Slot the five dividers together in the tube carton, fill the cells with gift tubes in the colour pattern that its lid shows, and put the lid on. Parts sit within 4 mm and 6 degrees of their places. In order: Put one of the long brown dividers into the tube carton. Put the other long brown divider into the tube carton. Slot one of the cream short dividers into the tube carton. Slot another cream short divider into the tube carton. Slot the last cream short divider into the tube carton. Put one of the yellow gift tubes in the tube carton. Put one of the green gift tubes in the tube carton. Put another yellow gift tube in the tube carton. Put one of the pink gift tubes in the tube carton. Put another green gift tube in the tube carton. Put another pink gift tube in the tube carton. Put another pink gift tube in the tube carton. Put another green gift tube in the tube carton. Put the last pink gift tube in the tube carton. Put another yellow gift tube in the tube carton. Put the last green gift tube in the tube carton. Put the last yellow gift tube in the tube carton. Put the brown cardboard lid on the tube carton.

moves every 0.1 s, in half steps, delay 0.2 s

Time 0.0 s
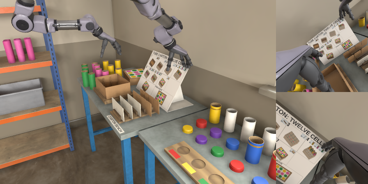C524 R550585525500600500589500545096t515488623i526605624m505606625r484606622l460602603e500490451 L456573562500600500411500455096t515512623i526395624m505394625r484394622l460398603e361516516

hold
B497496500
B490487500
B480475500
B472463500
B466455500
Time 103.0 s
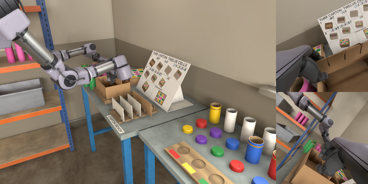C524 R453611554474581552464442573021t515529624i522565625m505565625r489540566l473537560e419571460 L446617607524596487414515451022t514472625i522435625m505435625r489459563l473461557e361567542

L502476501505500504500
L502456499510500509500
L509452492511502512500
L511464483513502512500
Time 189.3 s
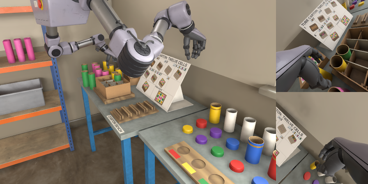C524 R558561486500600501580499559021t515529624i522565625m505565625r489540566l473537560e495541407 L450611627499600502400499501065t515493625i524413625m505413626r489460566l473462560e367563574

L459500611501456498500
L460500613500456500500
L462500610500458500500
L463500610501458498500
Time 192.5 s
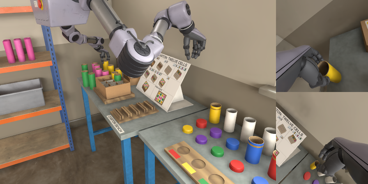C524 R558561486500600501580500559021t515529624i522565625m505565625r489540566l473537560e495541407 L424620700500600500446500416044t515484624i523424625m505425625r489460563l473462558e387546607

Ll500500498
Lr500500497l500500498
hold
L500490500r500499497l500499498
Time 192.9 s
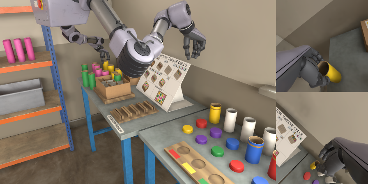C524 R558561486500600501580499559021t515529624i522565625m505565625r489540566l473537560e495541407 L424620700500600500446500416044t515484624i523424626m505425625r489460560l473462555e387546607

L500474500
L500448500
L498426499r500499499l500499498
L499406502
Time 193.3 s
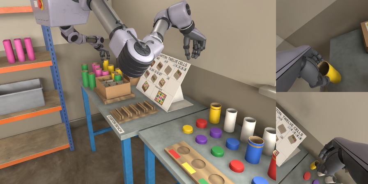C524 R558561486500600501580500559021t515529624i522565625m505565625r489540566l473537560e495541407 L424617700500600500446500416044t515484624i523424626m505425625r488459557l473461553e385547607

L499400502
L502400501
L500410500
L500422500
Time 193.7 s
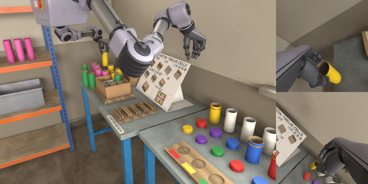C524 R558561486500600501580499559021t515529624i522565625m505565625r489540566l473537560e495541407 L424598700500600500446500416044t515484624i523424626m505425625r488458556l472461551e375545607

L500442500
L500464500
hold
hold
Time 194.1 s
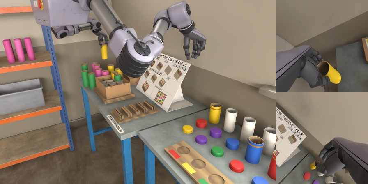C524 R558561486500600501580500559021t515529624i522565625m505565625r489540566l473537560e495541407 L424584700500600500446500416044t515484624i523424626m505425625r488458556l472461551e368540610

hold
hold
B496500498
B486501492
B471503484
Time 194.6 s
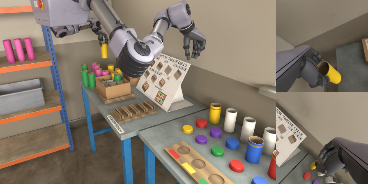C524 R558561486500600501580499559021t515529624i522565625m505565625r489540566l473537560e495541407 L424583700500600500446500416044t515484624i523424626m505425625r488458556l472461551e367539611

B456505476
L495502496 B446506470
B440507467
B439507466
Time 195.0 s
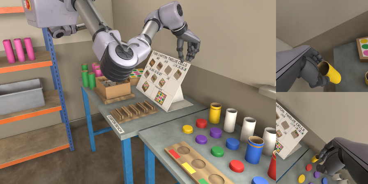C524 R547561472500600501583500555021t515529624i522565625m505565625r489540566l473537560e483541399 L423583693500600500442500419044t515484624i523424626m505425625r488458556l472461551e363539607

B442506468
B452505473
B464504480
B479503488
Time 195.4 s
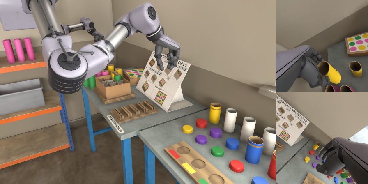C524 R522561447500600501588500547021t515529624i522565625m505565625r489540566l473537560e452541380 L419583679500600500434500425044t515484624i523424626m505425625r488458556l472461551e352539599

hold
hold
hold
hold
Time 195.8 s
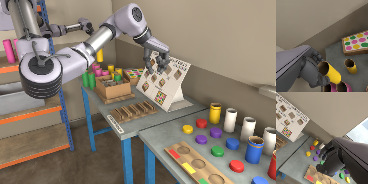C524 R514561441500600501590499545021t515529624i522565625m505565625r489540566l473537560e438541373 L418583675500600500432500427044t515484624i523424626m505425625r488458556l472461551e347539597

hold
hold
L510498480
L523498457
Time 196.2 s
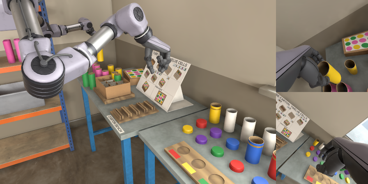C524 R515561441500600501589500545021t515529624i522565625m505565625r489540566l473537560e439541374 L419583675500600500432500427044t515484624i523424626m505425625r488458556l472461551e348539597

L537500430
L543500417500504500500
L544498415501518502500
L542500421503536505500
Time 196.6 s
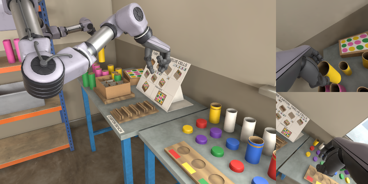C524 R514561441500600501589500545021t515529624i522565625m505565625r489540566l473537560e439541374 L424582665500600500432500427044t515484624i523424626m505425625r488458556l472461551e347542594

L544500421502548507500
L546500414502554507500
L551498405502554507500
L552500401502548507500
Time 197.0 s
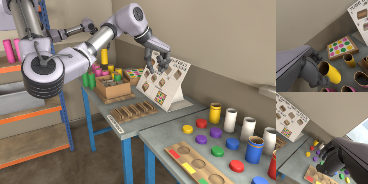C524 R514561441500600501589500545021t515529624i522565625m505565625r489540566l473537560e439541374 L433582649497600503415499447044t515484624i523424626m505425625r488458556l472461551e348547588

L554500401502544507500
L552500401503542505500
L552500401503542505500
L553500399502546507500
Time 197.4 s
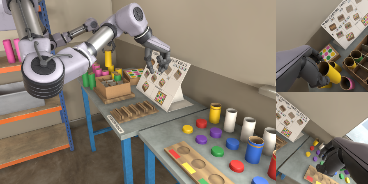C524 R514561441500600501589500545021t515529624i522565625m505565625r489540566l473537560e439541374 L443582629494600507403495477044t515484624i523424626m505425625r488458556l472461551e356554580

L554500403502550507500
L550502408502552507500
L547504410502550507500
L547504410502544507500
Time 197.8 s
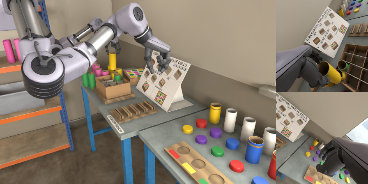C524 R514561441500600501589500545021t515529624i522565625m505565625r489540566l473537560e439541374 L454582609493599512401491511044t515484624i523424626m505425625r488458556l472461551e370561568

L547506410501526504500
L544510415499510502500
L535514431
L524514455
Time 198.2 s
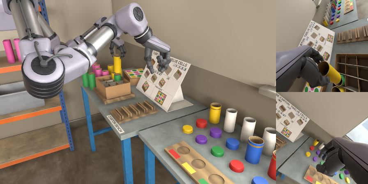C524 R514561441500600501589499545021t515529624i522565625m505565625r489540566l473537560e439541374 L464583590493599515407488535044t515484624i523424626m505425625r488458556l472461551e385563553

L513508479
hold
hold
hold
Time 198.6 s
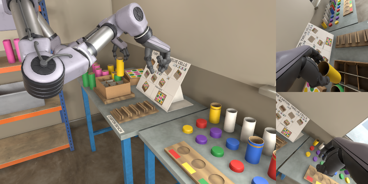C524 R514561441500600501589500545021t515529624i522565625m505565625r489540566l473537560e439541374 L468586582492599515407487535044t515484624i523424626m505425625r488458556l472461551e391563541

hold
hold
L499502502
hold
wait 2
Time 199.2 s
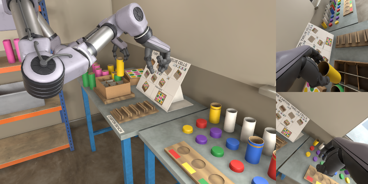C524 R514561441500600501589500545021t515529624i522565625m505565625r489540566l473537560e439541374 L468586582492599515407487535044t515484624i523424626m505425625r488458556l472461551e391563541

L502508501498500501500
L501520502496500501500
L501532504
L498542506
L500544508
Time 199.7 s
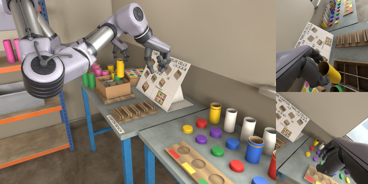C524 R514561441500600501589499545021t515529624i522565625m505565625r489540566l473537560e439541374 L468588583492599513407488535044t515484624i523424626m505425625r488458556l472461551e391563542

L502540509
L507530504
L509524497
L508520494498500499500
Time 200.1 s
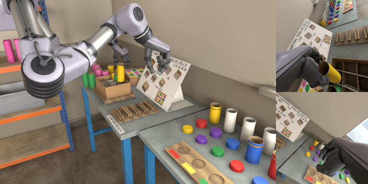C524 R514561441500600501589499545021t515529624i522565625m505565625r489540566l473537560e439541374 L468597584492599513407488535044t515484624i523424626m505425625r488458556l472461551e388564543

L501522496497500497500
L492530512490500493500
L484540525482500491500
L483554530478500489500
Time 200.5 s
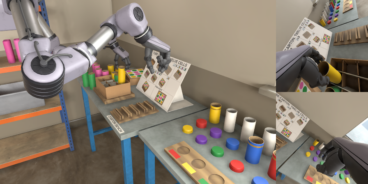C524 R514561441500600501589499545021t515529624i522565625m505565625r489540566l473537560e439541374 L469602583493599511407489536044t515484624i523424626m505425625r488458556l472461551e388564543

L486564521482500491500
L491564510
L497556503497500497500
L500530500
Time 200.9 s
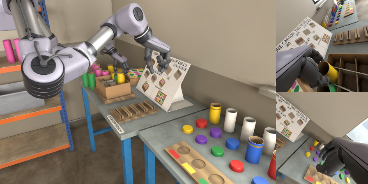C524 R514561441500600501589499545021t515529624i522565625m505565625r489540566l473537560e439541374 L466613588499600498407500536044t515484624i523424626m505425625r488458556l472461551e381564552

L500512500
hold
hold
Lt500492499i500505499m500504499r500499500l500499500
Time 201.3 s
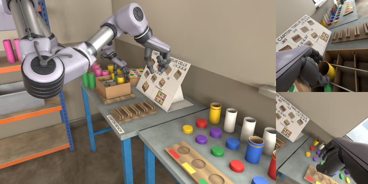C524 R514561441500600501589500545021t515529624i522565625m505565625r489540566l473537560e439541374 L466619588500600498407501536044t515484624i523424626m505425625r488458556l472461551e381564553

Lt500497500i500502500m500501500
Lt500501500i500499500m500499500r500501500l500501500
Lr500501500l500501500
Li500499500m500499500
Lt500501500i500499500m500499500
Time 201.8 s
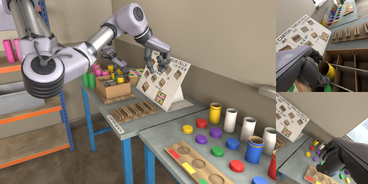C524 R514561441500600501589499545021t515529624i522565625m505565625r489540566l473537560e439541374 L466619588500600498407501536046t515485624i523424626m505425626r488457556l472460551e381564553

Lt500503500i500497500m500497500
Lt500505500i501494500m500494500r500501503l500501502
Lt500503500i500496500r500501505l500501505
Lt500501500r500501505
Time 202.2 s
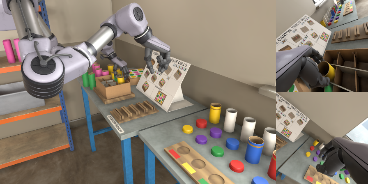C524 R514561441500600501589499545021t515529624i522565625m505565625r489540566l473537560e439541374 L466619588500600498407501536049t515486624i523422626m505423626r488458556l472461551e381564553

L500498500t500499500r500501506l500501505
L500482500r500501505l500500504
L499466504l500500503
L488466519
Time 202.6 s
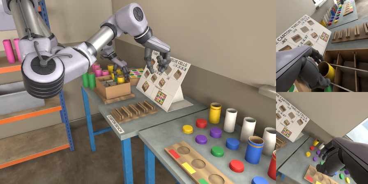C524 R514561441500600501589500545021t515529624i522565625m505565625r489540566l473537560e439541374 L466619588500600498407501536056t515489624i524418626m505418626r489460562l473462556e381564553

L476476539t500502500i500498500m500498500
L462486560500494500500t500505500i500495500m500495500
L453490574500486500500
L444496584499470502500
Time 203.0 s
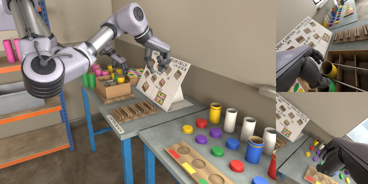C524 R514561441500600501589499545021t515529624i522565625m505565625r489540566l473537560e439541374 L464613591500600498407501536056t515489624i524417626m505417626r489460566l473462559e378564556

L441498589499454502500
L441498589500450500500
L439498593502450499500
L439498593502454501500
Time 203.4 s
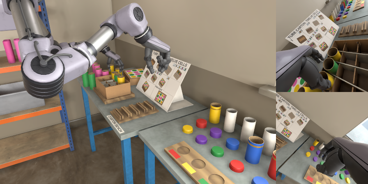C524 R514561441500600501589499545021t515529624i522565625m505565625r489540566l473537560e439541374 L454611608499600498402500518065t515493624i524413626m505413626r489460566l473462559e367562566

L439498593502456501500
L439500595502458501500
L437500594502460501500
L440500591502460501500
